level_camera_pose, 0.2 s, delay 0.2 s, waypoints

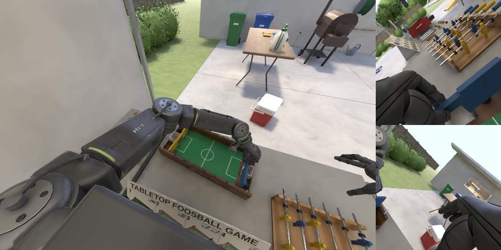R 477 385 139, 1 91 41, 3 -41 91, 81, tips 13 -10 103, 18 89 104, 3 89 105, -11 90 102, -24 88 86. L 282 557 263, 1 100 -8, -91 4 42, 5, tips 14 -29 105, 20 -46 107, 6 -46 105, -8 -36 47, -18 -35 43. Base. Camera 679, 0 75 67, 100 0 0
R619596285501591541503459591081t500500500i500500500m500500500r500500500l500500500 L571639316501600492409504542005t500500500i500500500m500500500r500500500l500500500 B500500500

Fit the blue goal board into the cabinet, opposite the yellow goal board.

L570641317501600493409504542000t502481493i497512496m499507496l501501501 B501500500
